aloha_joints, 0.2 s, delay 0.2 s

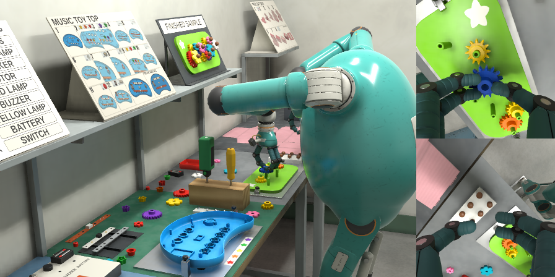R joints 79 103 -91 135 86 -64 -90, 285 -360 123, 0 0 -100, -77 64 0, 25, tips 0 -22 130, 12 21 131, -12 21 131. L joints 88 18 -87 101 -101 77 76, 312 -73 53, 0 0 -100, 90 -43 -1, 12, tips 0 16 129, 12 -14 130, -12 -13 131. Torso joints 484. Base. Camera -389 1736 677, 45 -86 -25, -89 -45 -3
[1.544, 0.312, -1.526, 1.757, -1.770, 1.352, 1.333, 0.10, 0.000, 0.016, 0.129, 0.012, -0.014, 0.130, -0.012, -0.013, 0.131, 1.383, 1.791, -1.590, 2.360, 1.505, -1.123, -1.576, 0.20, 0.000, -0.022, 0.130, 0.012, 0.021, 0.131, -0.012, 0.021, 0.131, 0.484, 0.000, 0.000, 0.000]

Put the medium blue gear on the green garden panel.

[1.515, 0.300, -1.553, 1.732, -1.803, 1.328, 1.324, 0.00, 0.000, 0.013, 0.128, 0.012, -0.009, 0.128, -0.012, -0.009, 0.128, 1.383, 1.790, -1.590, 2.360, 1.505, -1.123, -1.576, 0.20, 0.000, -0.022, 0.130, 0.012, 0.021, 0.131, -0.012, 0.021, 0.130, 0.484, 0.000, 0.000, 0.000]
